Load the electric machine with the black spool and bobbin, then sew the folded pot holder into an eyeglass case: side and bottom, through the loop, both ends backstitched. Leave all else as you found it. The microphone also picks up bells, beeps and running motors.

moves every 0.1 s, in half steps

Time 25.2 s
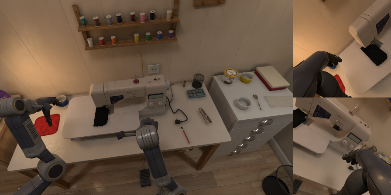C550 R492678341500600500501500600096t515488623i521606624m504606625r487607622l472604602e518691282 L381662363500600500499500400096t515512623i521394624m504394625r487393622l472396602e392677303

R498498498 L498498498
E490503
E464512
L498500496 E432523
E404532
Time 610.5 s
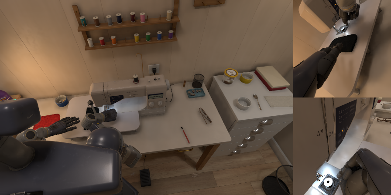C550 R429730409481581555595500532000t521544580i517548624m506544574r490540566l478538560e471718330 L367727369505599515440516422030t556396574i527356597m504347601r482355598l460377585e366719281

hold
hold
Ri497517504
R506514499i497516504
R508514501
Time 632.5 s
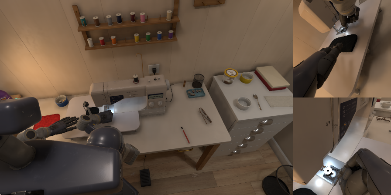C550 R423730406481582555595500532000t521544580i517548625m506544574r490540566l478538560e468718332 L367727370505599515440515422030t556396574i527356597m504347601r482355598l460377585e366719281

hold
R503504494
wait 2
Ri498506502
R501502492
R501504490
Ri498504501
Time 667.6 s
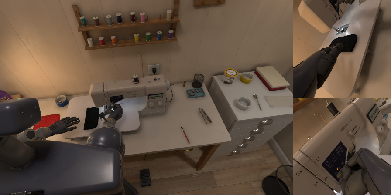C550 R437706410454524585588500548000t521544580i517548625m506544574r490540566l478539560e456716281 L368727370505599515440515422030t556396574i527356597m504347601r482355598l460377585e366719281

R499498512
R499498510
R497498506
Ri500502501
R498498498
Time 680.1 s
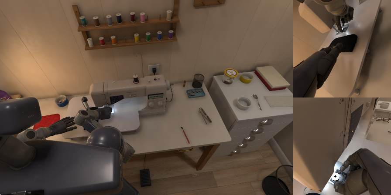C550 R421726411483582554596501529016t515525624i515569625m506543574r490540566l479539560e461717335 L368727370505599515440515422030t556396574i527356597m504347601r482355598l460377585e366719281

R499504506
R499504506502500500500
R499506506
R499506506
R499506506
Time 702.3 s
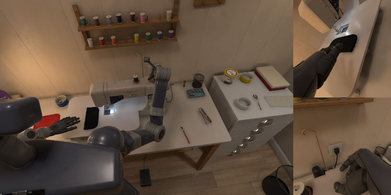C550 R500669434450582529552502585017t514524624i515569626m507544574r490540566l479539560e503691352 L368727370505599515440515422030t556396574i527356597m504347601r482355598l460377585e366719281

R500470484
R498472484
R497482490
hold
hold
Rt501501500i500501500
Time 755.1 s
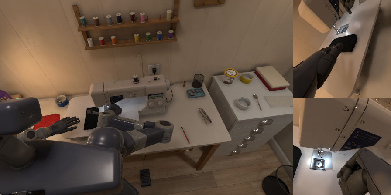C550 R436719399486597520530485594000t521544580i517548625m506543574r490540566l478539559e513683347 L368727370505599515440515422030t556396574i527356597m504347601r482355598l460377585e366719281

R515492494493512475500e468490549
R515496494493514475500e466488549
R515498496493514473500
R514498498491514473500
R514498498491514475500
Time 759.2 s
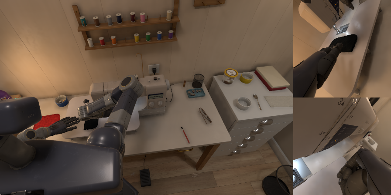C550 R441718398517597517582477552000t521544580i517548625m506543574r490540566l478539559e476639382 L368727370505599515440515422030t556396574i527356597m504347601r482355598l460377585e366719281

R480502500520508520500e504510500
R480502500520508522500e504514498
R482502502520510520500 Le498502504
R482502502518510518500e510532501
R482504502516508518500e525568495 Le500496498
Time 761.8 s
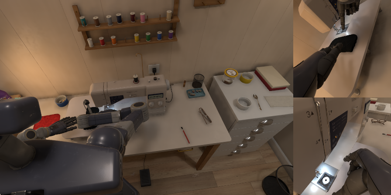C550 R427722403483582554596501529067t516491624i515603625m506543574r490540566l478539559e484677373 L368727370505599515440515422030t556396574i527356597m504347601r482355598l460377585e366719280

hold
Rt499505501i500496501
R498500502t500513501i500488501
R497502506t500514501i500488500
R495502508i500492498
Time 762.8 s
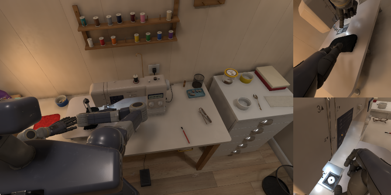C550 R425724407483582555596501528030t516515609i516578607m506543574r490540566l478539559e482678374 L368727370505599515440515422030t556396574i527356597m504347601r482355598l460377585e366719280

R495504509t499500500i500498500
R495502508t500503500i501496499m501500498r500501498l501501498
R495504506t500501498i500500501m500501500r500501500l501500500
R496504504t501501498i500502500m500500501r500500501l500500501
Rm500500501
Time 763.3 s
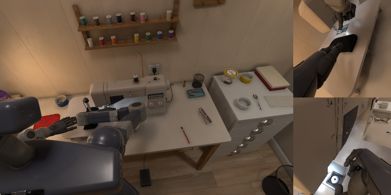C550 R424725409483582555596501529029t516517607i516577607m506543574r490540566l479539559e481678374 L368727370505599515440515422030t556396574i527356597m504347601r482355598l460377585e366719280

R498498500
hold
hold
R500502500
R500504504
R497506506
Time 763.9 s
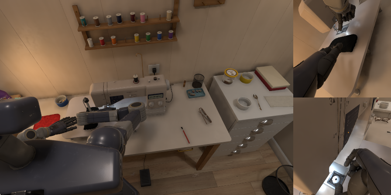C550 R423726410483582555596501529029t516517607i516578607m506543574r490540566l478539560e481678374 L368727370505599515440515422030t556396574i527356597m504347601r482355598l460377585e366719280

R495508506
R495510508
R495510509500500498500
R495508509e492514497
R497508508e495520491
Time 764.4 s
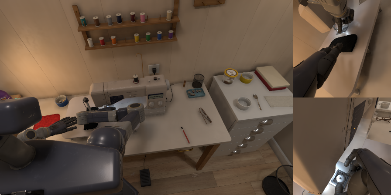C550 R422729412484582555596500529029t516517607i516578607m506543574r490540566l478539560e479680374 L368727370505599515440515422030t556396574i527356597m504347601r482355598l460377585e366719281

R497508506e497518492
R497506506502500498500e495516491
R498508504e495518491
R498506504e497514492
Re498508496
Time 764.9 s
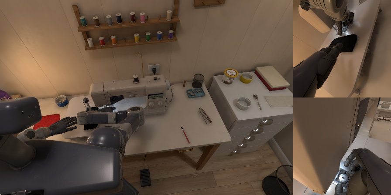C550 R421731414484582555596499529029t516517607i516578607m506543574r490540566l478539560e478685371 L368727370505599515440515422030t556396574i527356597m504347601r482355598l460377585e366719281

hold
hold
hold
R500500498
R500502498
R500504498
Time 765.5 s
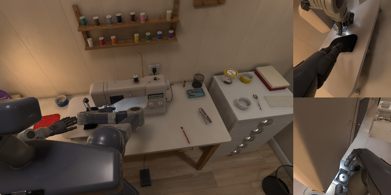C550 R421732414484582555596499529029t516517607i516578607m506543574r490540566l478539560e478685371 L368727370505599515440515422030t556396574i527356597m504347601r482355598l460377585e366719281

R500506498
R500504498
R500502498
R500502498
hold
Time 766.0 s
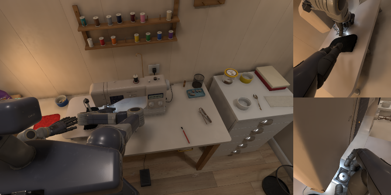C550 R421733414484582555596499529029t516517607i516578607m506543574r490540566l478539560e478686371 L368727370505599515440515422030t556396574i527356597m504347601r482355598l460377585e366719281

R500502498
hold
R500502500
Rl501500500
Rr500500499
Rt499499500
R500502498
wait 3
R500502498500500504500
R500504498
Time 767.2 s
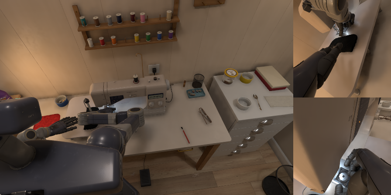C550 R421733414483582555596500529029t516516607i516578607m506543574r490540566l479539560e478686371 L368727370505599515440515422030t556396574i527356597m504347601r482355598l460377585e366719281

Rt499500500
Rr500500501
hold
Rl499500500
hold
hold
R500502498
hold
Rl501501500
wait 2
R500502498500500500500
R500502496498500500500e499512492
R498500496496500500500e499518488
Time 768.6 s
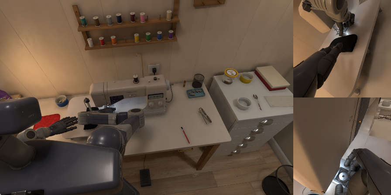C550 R421733414483583553596501528029t516517607i516578607m506543574r490540567l479540559e478687370 L368727370505599515440515422030t556396574i527356597m504347601r482355598l460377585e366719281

R499500494494500499500r500501499l500499500e497516490
R501500494496500500500r500500499
R500500496496500500500
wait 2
Ri499500501
hold
R500502498
R500504498
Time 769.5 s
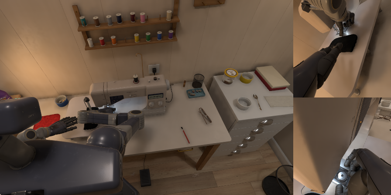C550 R421733413484585551596501528029t516516607i516577607m506543574r490540566l479539559e478689369 L368727370505599515440515422030t556396574i527356597m504347601r482355598l460377585e366719281

hold
hold
Rt501500500
hold
R500502498
hold
Rt499500500
hold
R498504498
hold
Ri500501501
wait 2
Rt500505500i500495501
R500502498i500495500
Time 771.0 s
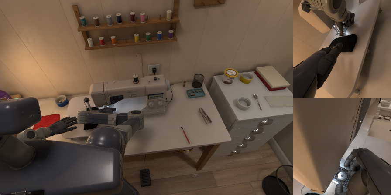C550 R421733413484585551596501528025t516519607i517575607m506543574r490540566l479539559e478689369 L368727370505599515440515422030t556396574i527356597m504347601r482355598l460377585e366719281

Ri500495500
Rt501503499i501495500
R500502498t500502500i500499501
Ri500501500
R498502498t500503500
Rt500500499i500497500
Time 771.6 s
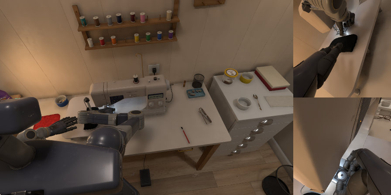C550 R421733413484585550596501528019t517524606i517571607m506543574r490540566l479539559e478689369 L367727370505599515440515422030t556396574i527356597m504347601r482355598l460377585e366719281

Rt500502499i501494499m500500497r500500498l500501498
R500504498t500504499i501493499r500500497l501500497
Rt500505499i501494499m500500497r500500497l501500497
R500502500t500505499m500500497r500500497l501500498
Rt500498501i499504502m500500503r500500502l500500502
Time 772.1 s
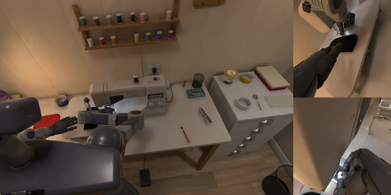C550 R421734413484585550596501528009t517529605i518563606m506543570r490540562l479539556e478689368 L368727370505599515440515422030t556396574i527356597m504347601r482355598l460377585e366719281

Rt500496502i499506502r500501504
R500500498500500500500t500495503r500501505
Rt499496502i499505502l500500502
Rl500500501
Ri499504501r499500501
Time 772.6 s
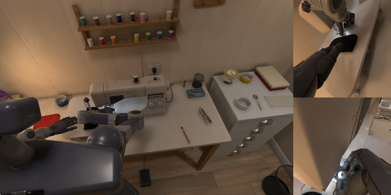C550 R421733413484585550596501529016t518525607i518567607m506543574r490541567l479539560e478689369 L367727370505599515440515422030t556396574i527356597m504347601r482355598l460377585e366719281

hold
Rt499504500i500497501r500500499
hold
Rt500505499i501495500
R500502500t500500499i500499500
Rt500501499i500498499m500500499r500500498l500500499
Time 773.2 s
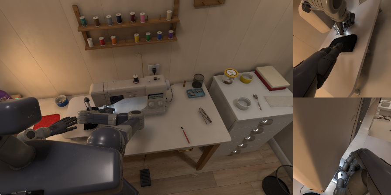C550 R421733413484585550596501528011t518528606i518564607m506543574r490541566l479539560e478689368 L368727370505599515440515422030t556396574i527356597m504347601r482355598l460377585e366719281

Rt500504498i500496498m500500497r500500497l500500497
Rt500506498i501494498r500500497l501500497
R500502498m500500497r500500497
Rt500498502i500503502m500500502r500500502l500500502
R500498498t500497502i499504502l500500502
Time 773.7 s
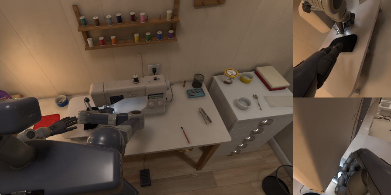C550 R421734413484585550596501529004t518533605i519560606m506543571r490540563l479539557e478689368 L368727370505599515440515422030t556396574i527356597m504347601r482355598l460377585e366719281

Rr500500503
Ri499502501m500500502r500500503l500500501
Rr500500501l500500501
hold
Ri500502501
R500496498
R501488494i499502501
R503482492
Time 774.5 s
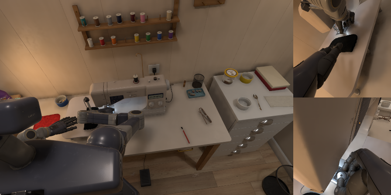C550 R421732413484585550596501529009t518531606i517565608m506543575r490540567l479539559e478689368 L368727370505599515440515422030t556396574i527356597m504347601r482355598l460377585e366719281

R503480492502500502500i500499500r500500499
R505480492504500504500
R511478491503500508500
R515480492503500510500
R519482492505500509500
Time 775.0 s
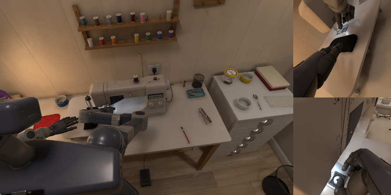C550 R424726411479583552596507529008t518530606i518564608m506543574r490540566l479539559e483689367 L368727370505599515440515422030t556396574i527356597m504347601r482355598l460377585e366719281

R521484492505500509500e529496489
R521486494503502508500e529496489
R521490494503500506500e526502485
R519494494504500504500e523510478
R511496495e512510483
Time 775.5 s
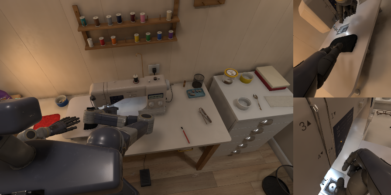C550 R429724410474579555595512529008t518530606i518564608m506543574r490540566l479539559e491689363 L368727370505599515440515422030t556396574i527356597m504347601r482355598l460377585e366719281

R502498496500500502500
hold
hold
hold
Rt507503502i500503501m500500502
Rt529517502i498522510m499505522r500497508l500499503
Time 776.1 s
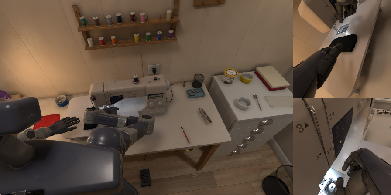C550 R429724410473579555595512529008t523532608i517566609m506543577r490540566l479539560e491690362 L368727370505599515440515422030t556396574i527356597m504347601r482355598l460377585e366719281

Rt543534493i502557504m497540549r497515541l499501519
Rt539549479i504569488m497593535r493563552l490529542
Rt517553467i508547483m498598504r493597525l482574529
Rt502543468i508519488m502562481r496581493l482578503
Rt501517483i506507493m502519486r497541482l487550483
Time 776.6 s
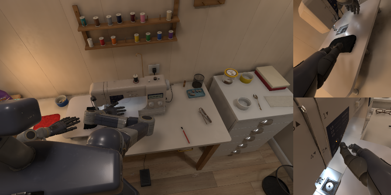C550 R430724409473579555595513528028t558599579i524638602m503645611r483628612l462605599e491690361 L368727369505599516440515422030t556396574i527356597m504347601r482355598l460377585e366719281

Ri501498502m501500499r499509493l497513491
Rt501489507i493473520m499469516r500488508l499500500
R500496496t496474513i490440529m500424511r503446515l503476514
Rt484460511i494418517m502407473r506412488l513436506
Rt473454500i499437504m502435454r506425455l518426475
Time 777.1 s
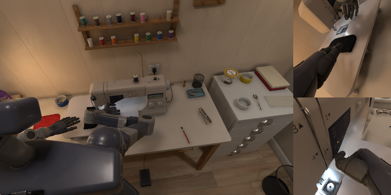C550 R430723410473579555595513528000t543573587i516565628m505554603r489559608l468569602e491690362 L368727369505599515440515422030t556396574i527356597m504347601r482355598l460377585e366719281

Rt476465497i501468496m502476462r503462453l513451457
Rt484483496i500492498l508485469
Rt492492497m501499494l503499490
Rm500500496r500500494l501500496
R500502500m500500497
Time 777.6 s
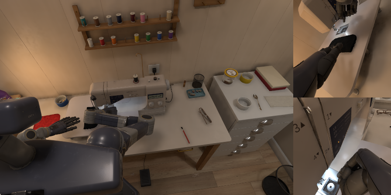C550 R430724410473579555595512529000t523545582i517549625m506544576r490540569l478538562e491690362 L368727370505599515440515422030t556396574i527356597m504347601r482355598l460377585e366719281

R499506506t499499499i500499500e497512494
R499510508t499500499e495518489
R499512508e495516489
R499512510e493516489
R499512510502500500500e493516487
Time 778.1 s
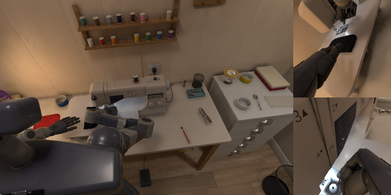C550 R429727412473580554595512529000t521544581i517548625m506544575r490540566l478538560e490694359 L368727370505599515440515422030t556396574i527356597m504347601r482355598l460377585e366719281

R499510508e493514489
R499510506e493514489
R498506504e495510493
Re496504498
R500498498
hold
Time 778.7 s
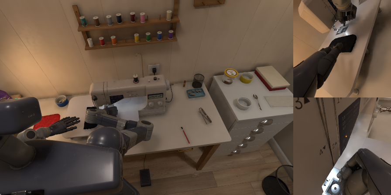C550 R429729414473579555595512529000t521544581i517548625m506544575r490540566l478538560e489697357 L368727370505599515440515422030t556396574i527356597m504347601r482355598l460377585e366719281

hold
R500502498
R500506498
R500508498
R500506498
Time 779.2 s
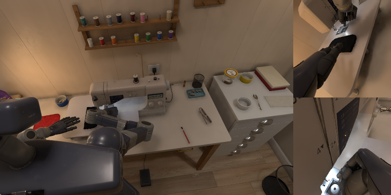C550 R429730414473579556595512528000t521544581i517547624m506544575r490540566l478538560e489697356 L368727369505599515440515422030t556396574i527356597m504347601r482355598l460377585e366719281

R498506498
Ri500501500
R496504498
Ri500501500
hold
Ri499502501
Ri499503501
hold
Ri500501501
Ri499503501
hold
Ri499502501
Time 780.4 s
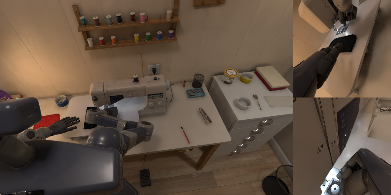C550 R429730414473579556595512528000t521544581i518546624m506544575r490540566l478538560e489697356 L368727370505599515440515422030t556396574i527356597m504347601r482355598l460377585e366719281

Ri499503501
hold
R496504498i499505501
Ri499505501
R496504498
R494506497i499505501
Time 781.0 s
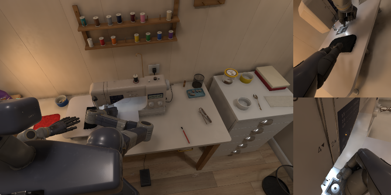C550 R429730414473579556595512528000t521544580i518546624m506544575r490540566l478538560e489697356 L368727369505599515440515422030t556396574i527356597m504347601r482355598l460377585e366719281

Ri499506501
R494504497
Ri499506501
Ri499507502
hold
R498506498
R498506498i499507502
hold
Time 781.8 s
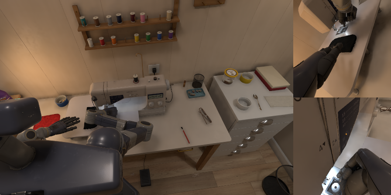C550 R428730414473579556595512529000t521544580i517548625m506544575r490540566l478538560e488697357 L368727369505599515440515422030t556396574i527356597m504347601r482355598l460377585e366719281

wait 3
R496504498i498506501
hold
R496506500
R494504497i498506502
R494504497i498507502
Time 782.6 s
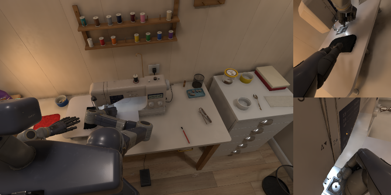C550 R428729414473579556595512528000t521544580i517549625m506544575r490540566l478538560e488698357 L368727369505599515440515422030t556396574i527356597m504347601r482355598l460377585e366719281

Ri499505501
Ri499504501
hold
Ri499503501
hold
Ri499502501
hold
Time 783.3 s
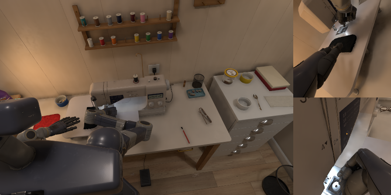C550 R428729414473579556595512528000t521544580i517551625m506544575r490540566l478538560e487698357 L368727369505599515440515422030t556396574i527356597m504347601r482355598l460377585e366719281

Ri499502500
Ri499501500
R496504498
R494504497i499500500
hold
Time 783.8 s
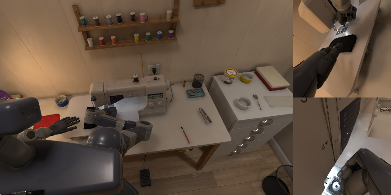C550 R427729414473579556595512528000t521544580i517550625m506544575r490540566l478538560e487698357 L368727370505599515440515422030t556396574i527356597m504347601r482355598l460377585e366719281

Ri500499500
R496504498i500499500
R494504497i500496499
Ri500497499
R498504496
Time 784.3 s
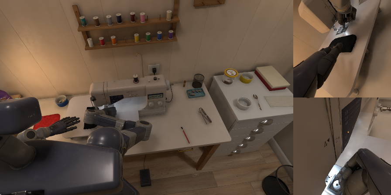C550 R427730414473579555595512529000t521544580i517547624m506544575r490540566l478538560e487698357 L368727370505599515440515422030t556396574i527356597m504347601r482355598l460377585e366719281

Ri500500499
R498504498
hold
hold
Ri500501500
hold
R496504498
hold
R494504497
Ri499501500
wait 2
Ri499501500
hold
Ri499502501
hold
Ri499503501
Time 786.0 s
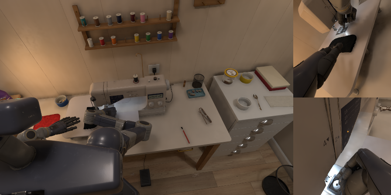C550 R427730414473579556595512528000t521544580i517547624m506544575r490540566l478538560e486698357 L368727369505599515440515422030t556396574i527356597m504347601r482355598l460377585e366719281

Ri499503501
R496506498i499503501
Ri499503501
R496506498i499503501
R494504497
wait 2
R494506497
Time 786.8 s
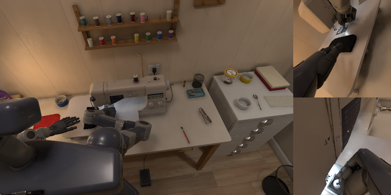C550 R426729414474579556595512528000t521544580i517549625m506544575r490540566l478538560e486698357 L368727370505599515440515422030t556396574i527356597m504347601r482355598l460377585e366719281

R494504499
hold
hold
Ri499500500
hold
Ri500499500
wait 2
Ri500498499
R494504497
R492504497
